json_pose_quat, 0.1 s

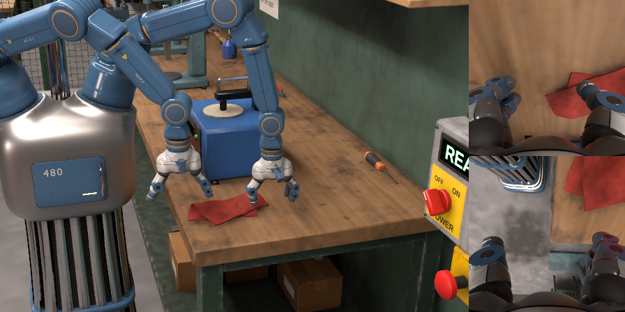R 322 260 983, 0 0 -100, 0 100 0, 115, tips 0 -72 116, 15 70 117, -15 70 117. L 266 525 907, 0 4 -100, 0 -100 -4, 80, tips 0 52 116, 15 -51 117, -15 -50 118. Camera 1710 8 1682, -88 25 -40, 27 96 0
{"right": {"position": [0.322, 0.260, 0.983], "rotation": [0.001, 0.000, -1.000, 0.002], "gripper": 0.115, "thumb": [0.000, -0.072, 0.116], "index": [0.015, 0.070, 0.117], "middle": [-0.015, 0.070, 0.117]}, "left": {"position": [0.266, 0.525, 0.907], "rotation": [0.018, -1.000, 0.000, 0.001], "gripper": 0.080, "thumb": [0.000, 0.052, 0.116], "index": [0.015, -0.051, 0.117], "middle": [-0.015, -0.050, 0.118]}}

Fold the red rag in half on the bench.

{"right": {"position": [0.306, 0.279, 0.946], "rotation": [0.000, 0.000, -1.000, 0.000]}}
